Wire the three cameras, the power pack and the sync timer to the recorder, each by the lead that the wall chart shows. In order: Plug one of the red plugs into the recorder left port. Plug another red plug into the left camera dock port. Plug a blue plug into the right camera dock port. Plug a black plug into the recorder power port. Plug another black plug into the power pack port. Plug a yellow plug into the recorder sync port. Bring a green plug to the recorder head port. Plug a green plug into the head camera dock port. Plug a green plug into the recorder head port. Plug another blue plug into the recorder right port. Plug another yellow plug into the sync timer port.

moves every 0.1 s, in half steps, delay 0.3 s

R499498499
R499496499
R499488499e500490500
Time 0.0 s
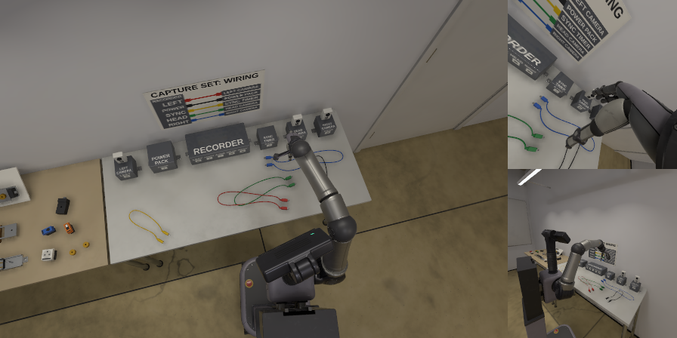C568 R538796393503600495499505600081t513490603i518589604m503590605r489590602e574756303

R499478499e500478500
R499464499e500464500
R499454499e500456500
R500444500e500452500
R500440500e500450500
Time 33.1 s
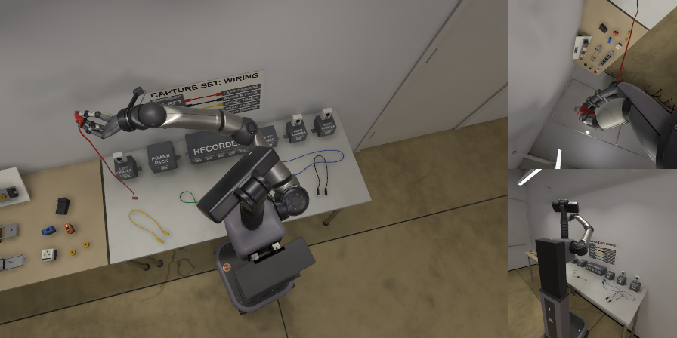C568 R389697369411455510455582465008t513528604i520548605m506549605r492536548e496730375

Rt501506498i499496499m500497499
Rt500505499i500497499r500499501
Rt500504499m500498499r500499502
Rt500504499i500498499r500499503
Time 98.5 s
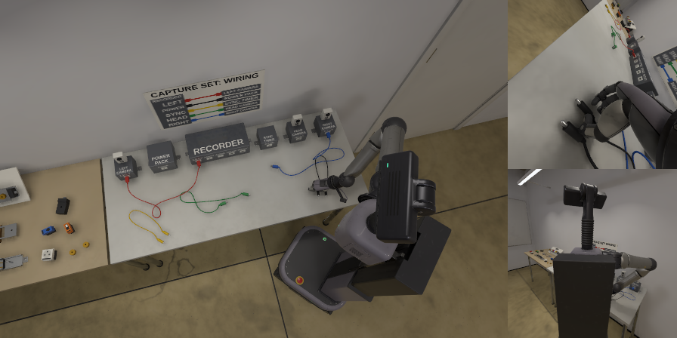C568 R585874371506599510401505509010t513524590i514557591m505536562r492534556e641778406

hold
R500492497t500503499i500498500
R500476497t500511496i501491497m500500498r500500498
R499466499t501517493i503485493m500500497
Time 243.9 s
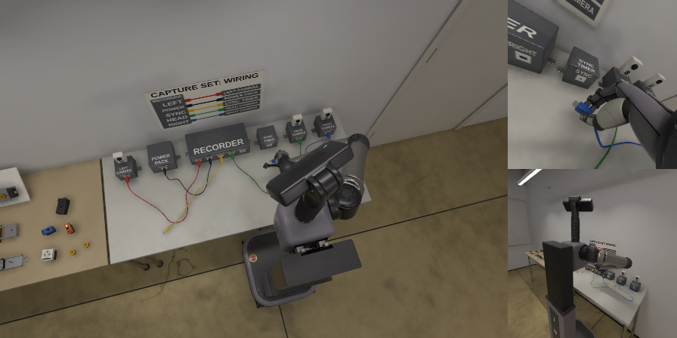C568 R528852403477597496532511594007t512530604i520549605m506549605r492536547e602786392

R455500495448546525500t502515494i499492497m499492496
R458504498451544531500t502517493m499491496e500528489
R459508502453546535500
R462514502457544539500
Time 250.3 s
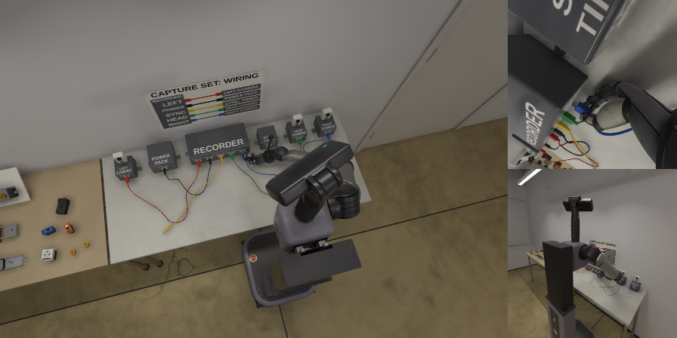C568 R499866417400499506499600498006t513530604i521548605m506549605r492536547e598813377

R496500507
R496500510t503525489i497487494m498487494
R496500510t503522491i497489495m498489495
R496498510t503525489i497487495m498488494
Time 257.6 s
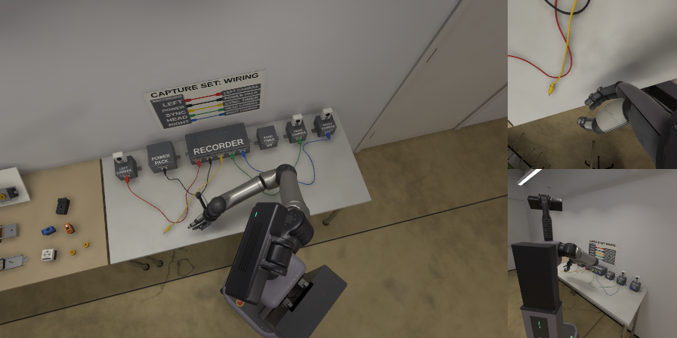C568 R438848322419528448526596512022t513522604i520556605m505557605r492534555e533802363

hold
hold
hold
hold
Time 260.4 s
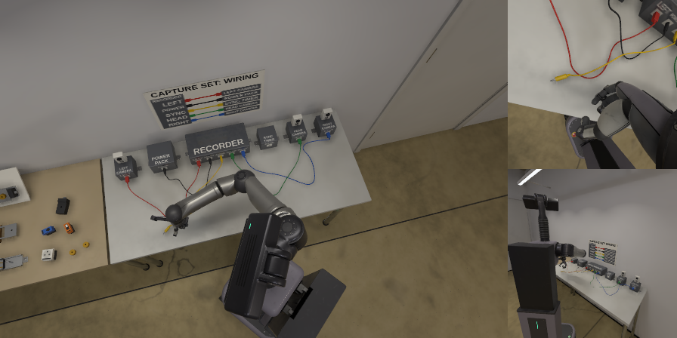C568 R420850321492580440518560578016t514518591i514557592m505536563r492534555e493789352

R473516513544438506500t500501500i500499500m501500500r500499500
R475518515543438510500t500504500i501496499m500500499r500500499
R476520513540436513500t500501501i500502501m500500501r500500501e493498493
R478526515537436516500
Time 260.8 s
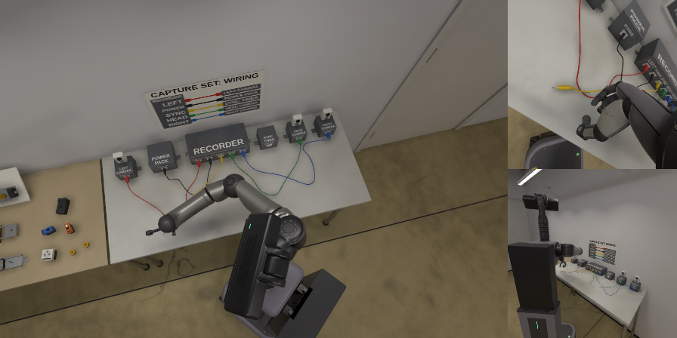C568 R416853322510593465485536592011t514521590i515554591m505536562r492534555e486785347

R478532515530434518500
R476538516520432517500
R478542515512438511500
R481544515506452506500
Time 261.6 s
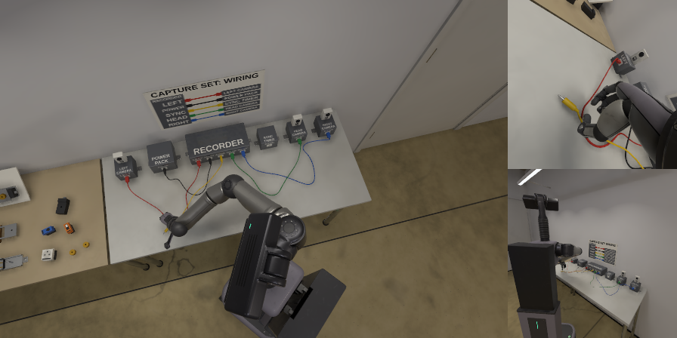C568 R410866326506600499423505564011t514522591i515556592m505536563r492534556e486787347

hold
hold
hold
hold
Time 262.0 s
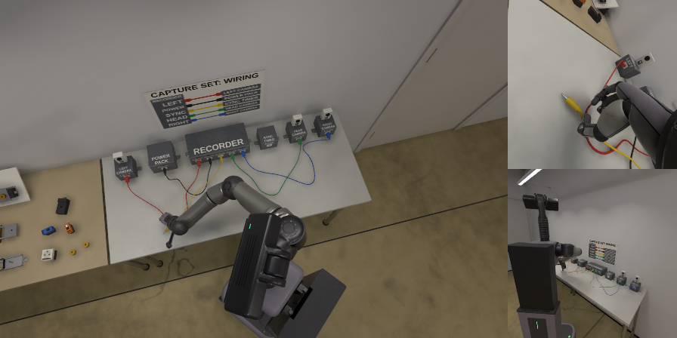C568 R409867327506600499422506562011t514522591i515556592m505536563r492534556e486787347

R500496500
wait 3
R491512489506502497500
R483524483510504493500
R481536479510504493500
R486538486508502494500
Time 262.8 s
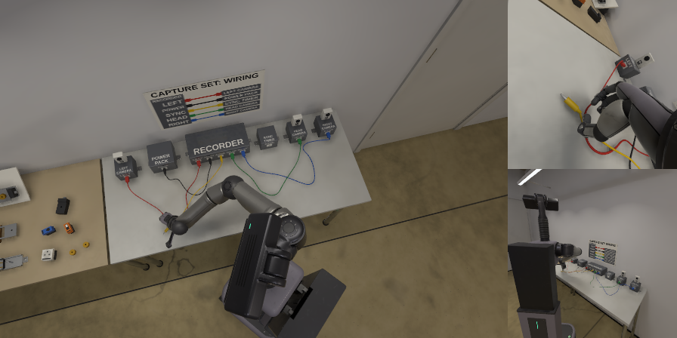C568 R409867327506600499422505562011t514522591i515556592m505536563r492534556e486787346

R493534493
R499524499e500524483
R500512500e504516493
Re504508498
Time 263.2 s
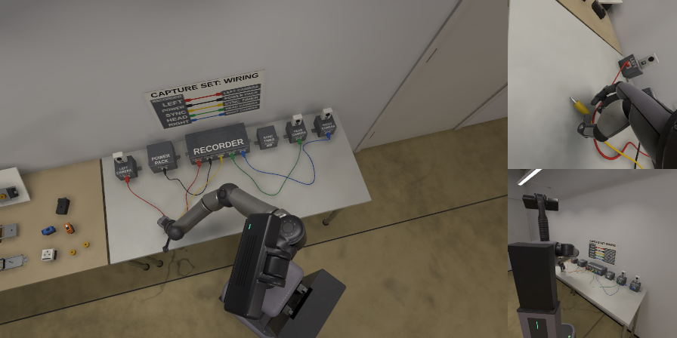C568 R406873324511599505423505564011t514522591i515556592m505536563r492534556e481792338

R501502499i499501500
hold
Ri499501501
Rt500504500i500497501
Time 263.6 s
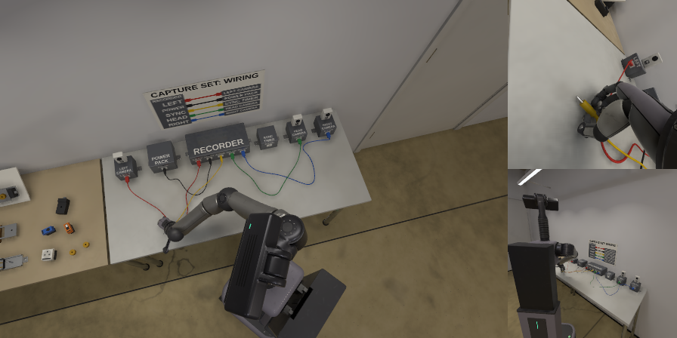C568 R406875324511599505423505564011t514522591i515556591m505536563r492534556e482794337

Rt500505500i500496501
Ri500496501
Ri500496501
R503500497i500496501
Rt500501500i500495500
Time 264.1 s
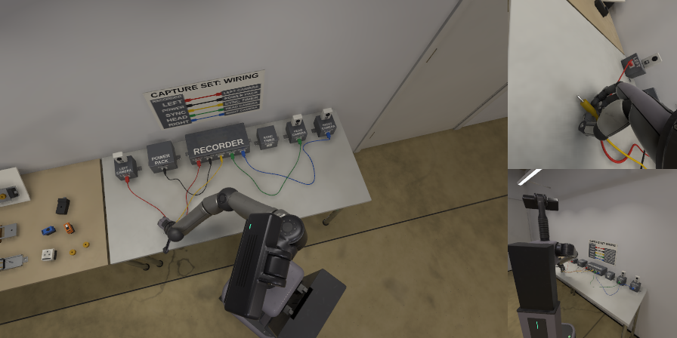C568 R406875324510599505423505564005t514527590i515553591m505536563r492534556e482794337

R504498498t500502500i500495500
R504494498t501502498i501497498m500500499r500500499
R504486498t502509495i502492495m500500498r500500498
R510464501497502503500t502516490i503486490m500500497r500500497
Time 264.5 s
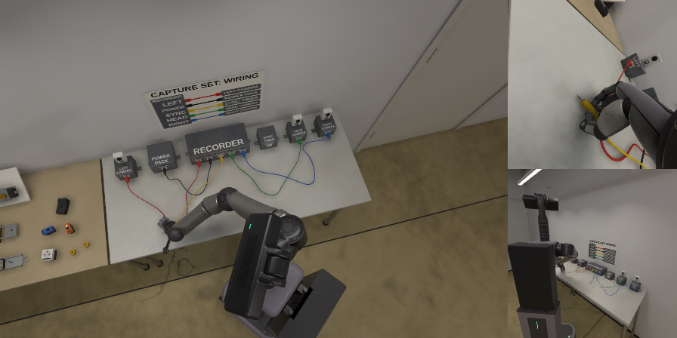C568 R406875324511599505423505564003t514527591i515549592m505536563r492534556e482794338

R516442504496506504500t502516490i503485490m500500497
R523422508493508507500t502517491i503484490m500500497r500500498
R523416508492510506500t502516492m500500497r500500498
R520424505492508506500r500500498
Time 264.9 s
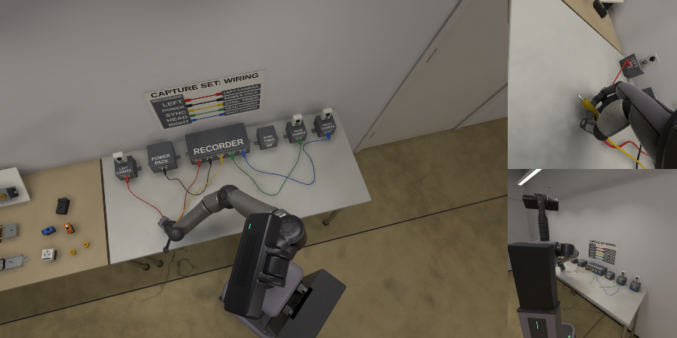C568 R407870325509599504424505565000t515530588i516548590m505536560r492534553e483790342

R513442501494506503500m500500497r500500498
R507466498497504503500e510486515
R501484499m500500498r500500498e507498507
hold
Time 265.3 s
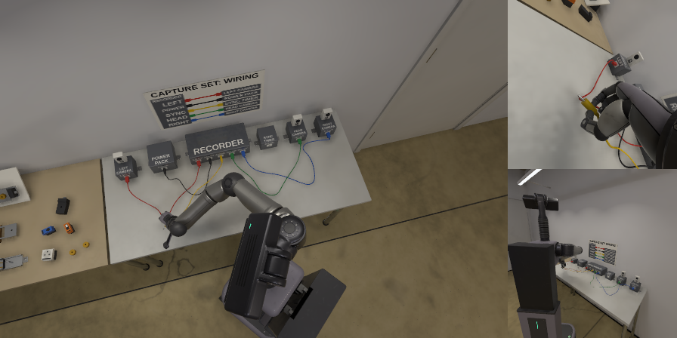C568 R411857326506600499427505568000t514530589i516547591m505536556r492534551e487782350

R500498500m500501498r500501498
hold
R506496500
R533490501
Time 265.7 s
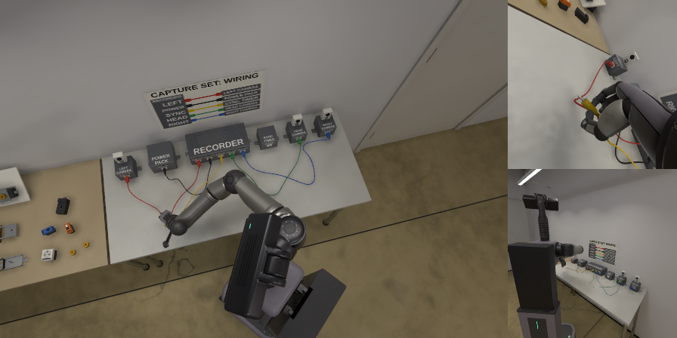C568 R411855326505600498428505569000t514530589i516547591m505537554r492535548e488782350

R565484504500502500500t503516492r500501499
R601478510499512499500
R623476518500524500500e579486556
R635476524500534500500
R638478529500542500500
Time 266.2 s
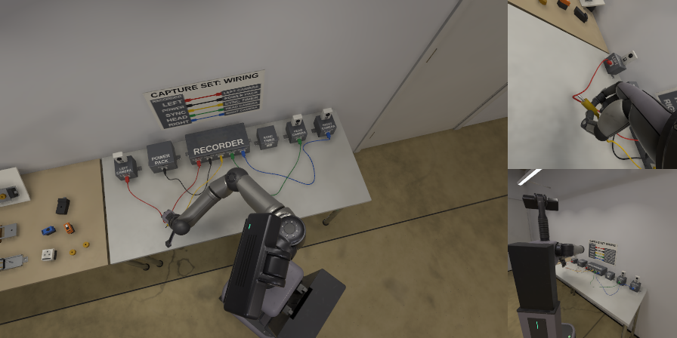C568 R418853327505600498428505569000t514530589i516547591m505537553r492536547e494779356

R635480532499546499500
R635482535499550499500
R634484537499554499500e594498529
R635484538497556500500e602500523
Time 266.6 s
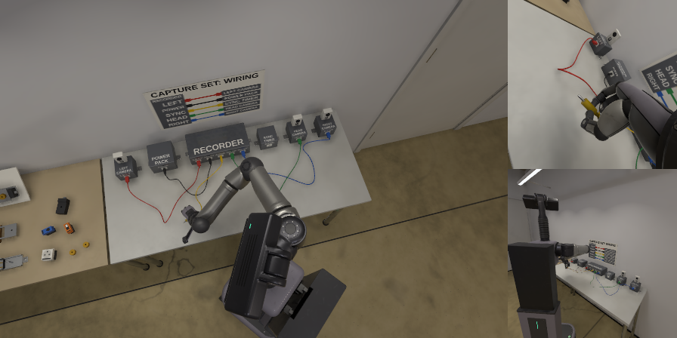C568 R440849332504600497444505583000t514530589i516548591m505537553r492536547e509777365

R632488541493558499500e611498517
R627492544489558497500e613492509
R621498547486560497500e620490502
R617502548483560498500
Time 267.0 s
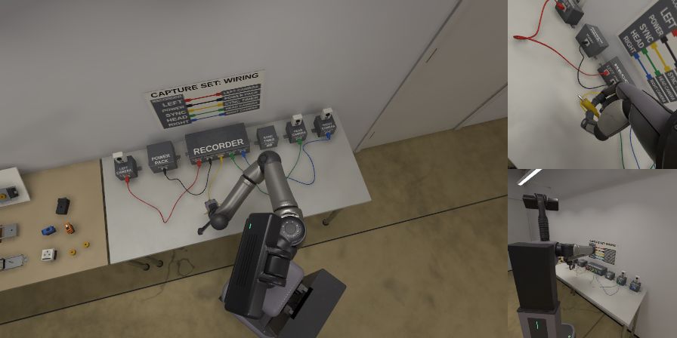C568 R463846340502600494472506596000t514530589i516548591m505537553r492536547e526777369

R614502551482562502500
R610500556480562503500
R609502557480562506500
R606504557479562508500
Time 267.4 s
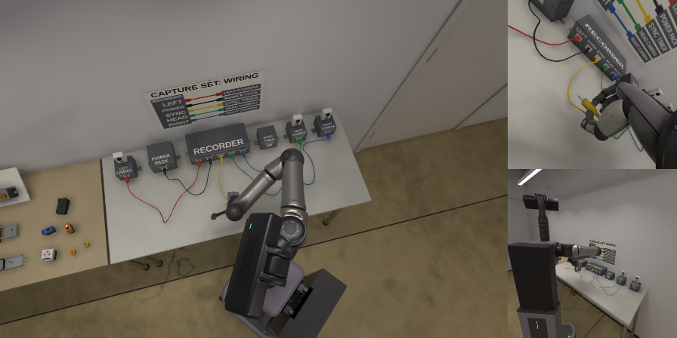C568 R483846350499599484508516598000t514530589i516548591m505537553r492536547e548774369

R602508559479562510500
R598512560479562513500
R592518569479562516500
R588520573481562520500e569486442
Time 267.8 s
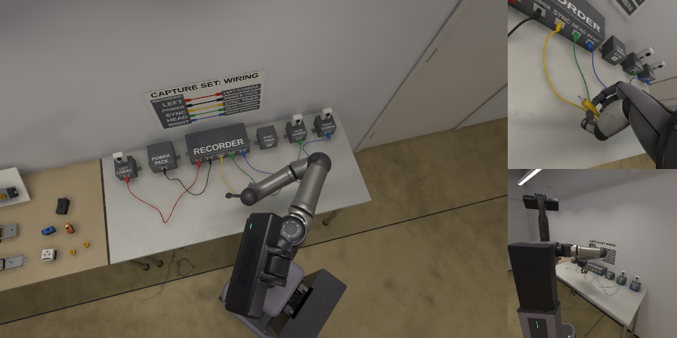C568 R502846362487596474543529586000t514530589i516548591m505537553r492536547e571770360

R584522580482562522500e551488452
R580526582485562524500e535492464
R569534590486560526500
R552544596488556527500
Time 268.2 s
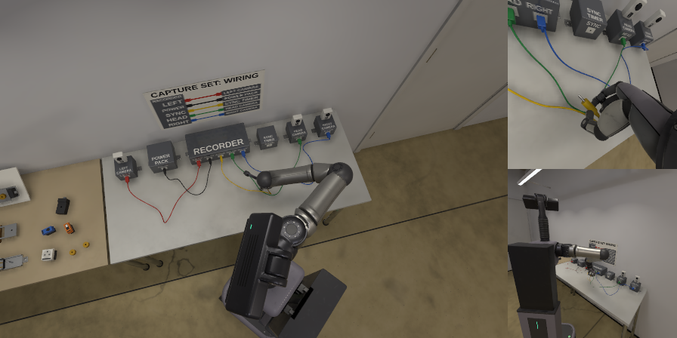C568 R519850375466589471567545559000t514530589i516547591m505537553r492536547e584768350

R531552601492548526500
R511554599495540523500
R496544582498524517500
R490530560499512510500
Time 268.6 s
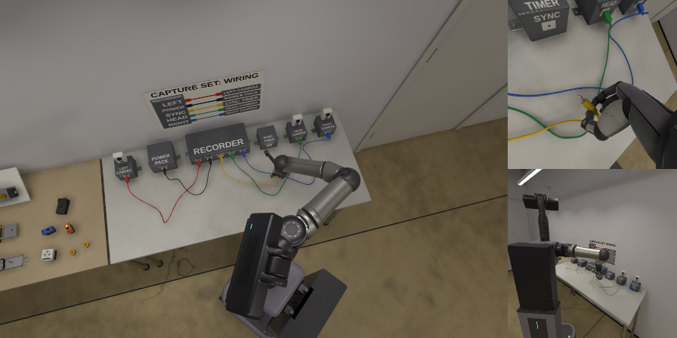C568 R531856393443580479575560528000t514530589i516547591m505537553r492536547e584769350

R492516531
R495506511
hold
hold
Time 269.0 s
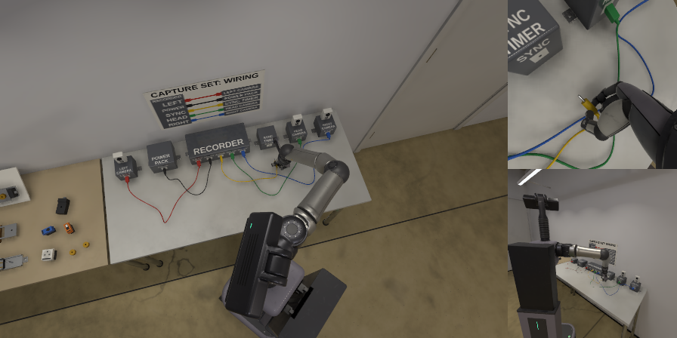C568 R531864407433573486571568516000t514530589i516547591m505537553r492536547e576770357

Rt504515492i504484489
hold
hold
hold
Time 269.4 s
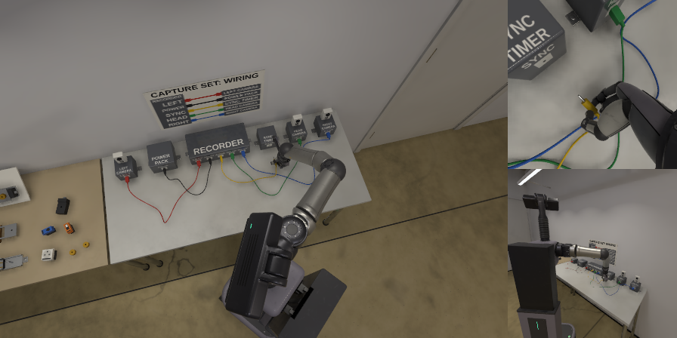C568 R531864408433573486571568516000t514530589i516547591m505537553r492536547e575770357

R495502514499500501500
R492506531497500500500
R487510551494502500500
R483510561494502497500
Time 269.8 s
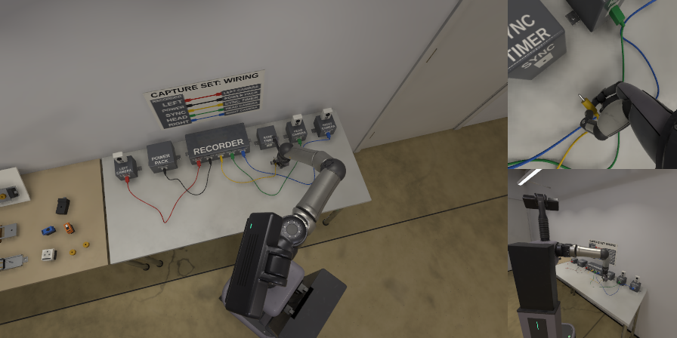C568 R531864408433573486571568516000t515530589i516547591m505537553r492536547e575771358

R482508560494502497500
R484506551
R488502536
R492500523500500500500
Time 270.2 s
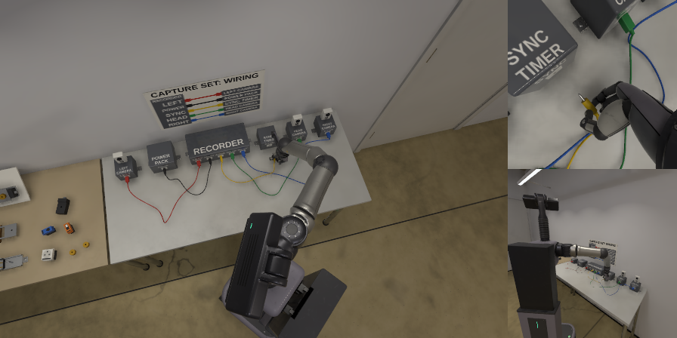C568 R529866417433573484572568513000t515530589i516547591m505537553r492536547e564772364

R495498511
hold
hold
hold
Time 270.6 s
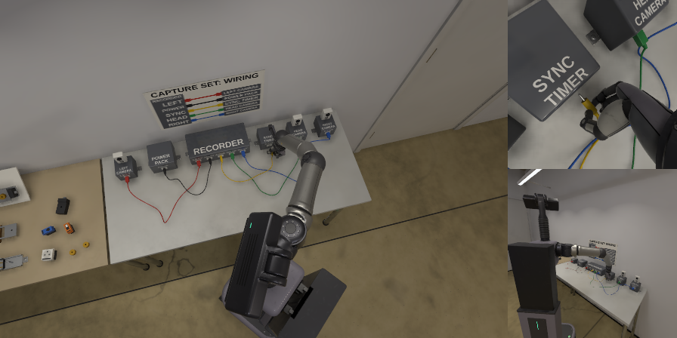C568 R527867423434573483572568512000t515530589i516547591m505537553r492536547e558774366

R500496497503496500500
R500494497503494500500
R497494500
R497496503501498501500
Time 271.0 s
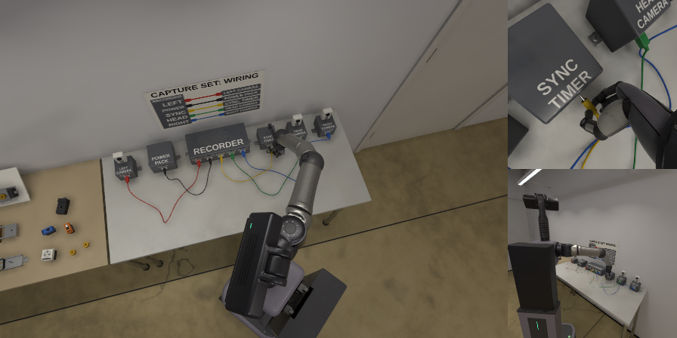C568 R527867424434573483572568513000t515530589i516547591m505537553r492536547e558774366

R496498507
R497498509
R496498510
R496498510
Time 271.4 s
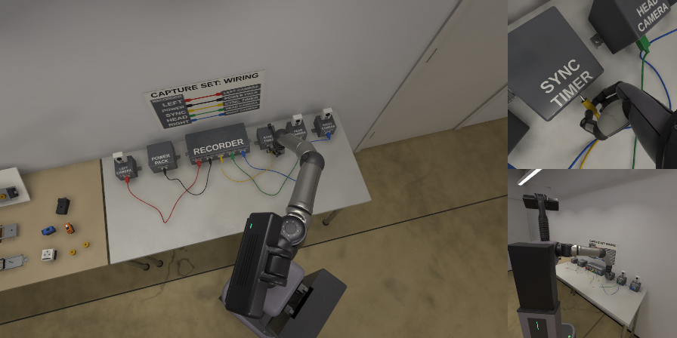C568 R526866424434573483571569515000t515530589i516547591m505537553r492536547e558774366

R496496513
R495496514
R493494513
hold
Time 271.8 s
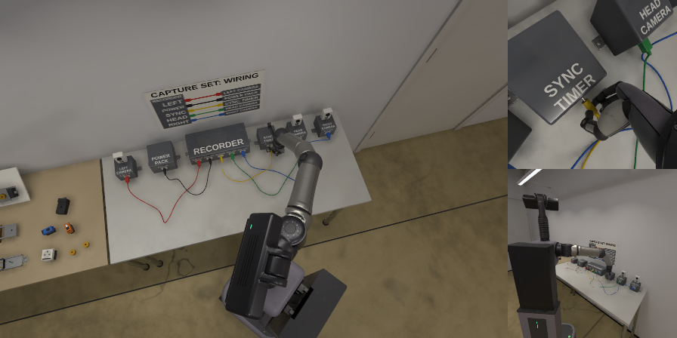C568 R526867425434573482571568515000t514530589i516547591m505537553r492536547e556775367

hold
R497494503
R500494494t505515493i504483488
R501496490
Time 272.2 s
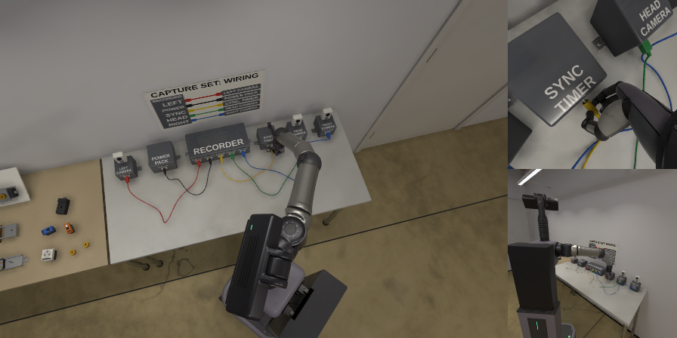C568 R526867426434573483571568515000t513530589i515548591m505537553r492536547e555775367

R503496489
hold
R501496493
hold
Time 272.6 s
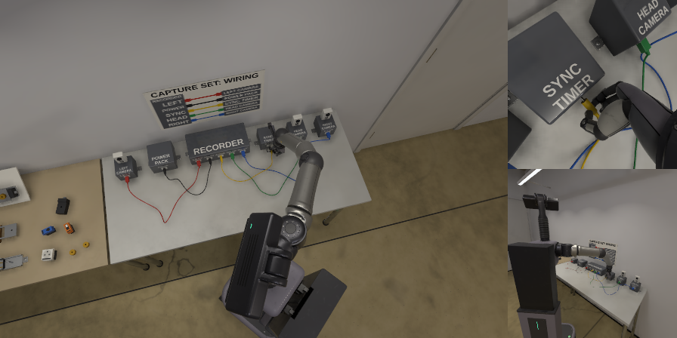C568 R526866425433573483571569515000t515529590i516547591m505537553r492536547e558774366

hold
hold
R497500497
R494502497
R496502499
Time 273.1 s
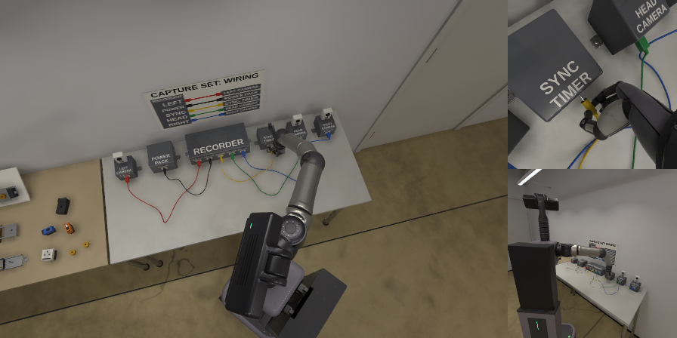C568 R527866424434573483571569515000t515529590i516547591m505537553r492536547e558774366

R496500502
R497498503
R496498504
R496496507
R496496510
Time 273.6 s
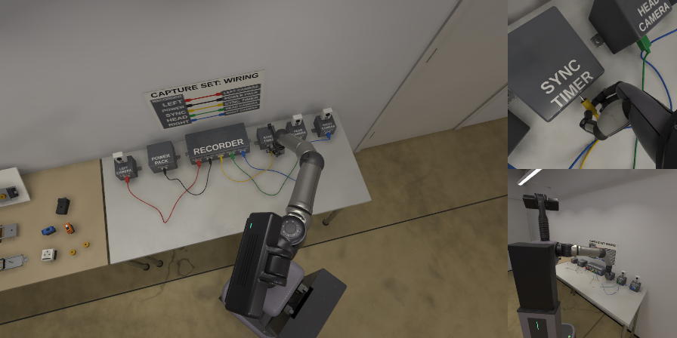C568 R526867424434573483571569515000t515529590i516547591m505537553r492536547e557774366

R495496511
R493498513
R493498510
hold
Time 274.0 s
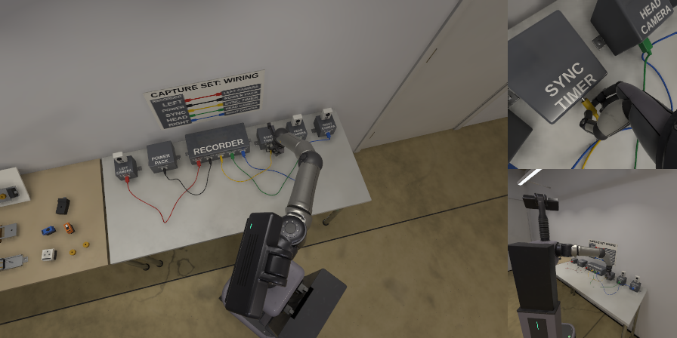C568 R526866426434573483571569515000t516529590i516547591m505537553r492536547e556775367

hold
hold
R493496510
R490496516
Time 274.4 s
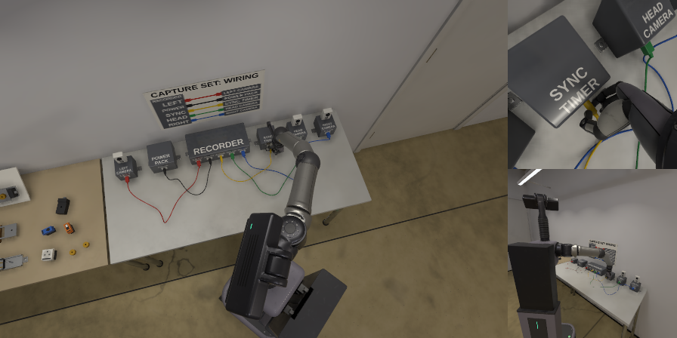C568 R525867427434573483571569515000t515529590i516547591m505537553r492536547e554776367

R488494521
R486494523
R485494522
hold
Rt503516490i503484489
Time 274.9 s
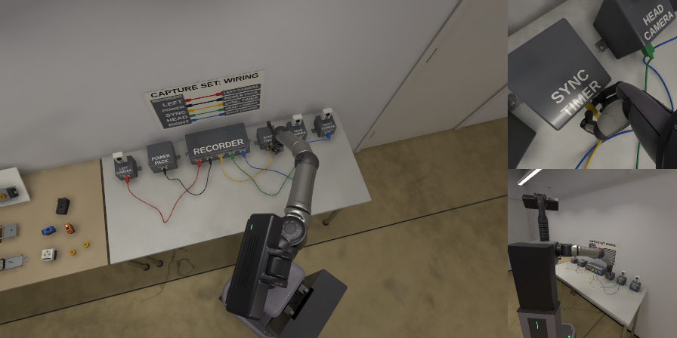C568 R525867428434573483572568515000t514530590i516547591m505537553r492536547e552777368

hold
Rt503515491i504483488
R499490507i503484488
Rt504515492
